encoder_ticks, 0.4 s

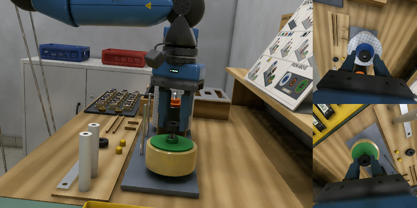R joints 8 17 76 0 -93 -78, 536 -281 126, 0 0 -100, -94 34 0, 33. L joints -26 25 76 0 -101 -65, 536 -4 196, 0 1 -100, 100 -1 0, 52. Torso joints 843. Base. Camera 525 -860 303, -5 97 -24, 99 7 8
2142,2240,2911,2048,995,1159,33,1755,2337,2909,2046,895,1313,52,843,0,0,2048

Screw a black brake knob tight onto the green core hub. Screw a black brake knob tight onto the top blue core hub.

2141,2242,2898,2048,1007,1160,0,1755,2337,2909,2046,895,1313,52,843,0,0,2048
